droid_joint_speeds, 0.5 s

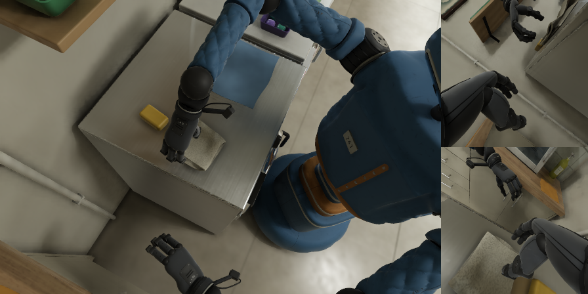R joints 124 36 -115 86 105 -56 9, 624 -182 923, -17 -12 -98, 78 59 -21, 60, tips 17 8 124, 27 84 125, 6 85 125, -16 85 121. L joints 71 18 -52 51 118 -38 -86, 759 60 834, 47 -46 -75, -22 77 -60, 52, tips 17 -12 124, 27 -81 124, 6 -81 124, -16 -81 121. Torso joints 238. Camera 694 107 1618, -21 -34 -92, -94 32 9

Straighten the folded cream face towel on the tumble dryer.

[-0.10, -0.07, -0.12, 0.02, -0.14, 0.19, 0.24, 0.46, 0.001, 0.001, 0.000, -0.001, 0.001, 0.000, 0.000, -0.001, 0.001, 0.000, 0.000, 0.000, 0.00, 0.00, 0.00, -0.01, 0.00, 0.00, -0.01, 0.46, 0.000, 0.000, 0.000, 0.000, 0.000, 0.000, 0.000, 0.000, 0.000, 0.000, 0.000, 0.000, 0.002]
